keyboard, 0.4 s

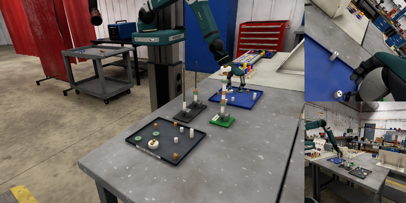R 404 393 963, 0 100 0, 68 0 -74, 28, tips 15 25 124, 21 68 126, 4 69 125. Base. Camera 473, -3 42 91, 100 8 0

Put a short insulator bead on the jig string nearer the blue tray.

> a1 f18 w1 x2 thumb 0 1 0 index 0 -2 0 middle 0 -1 0
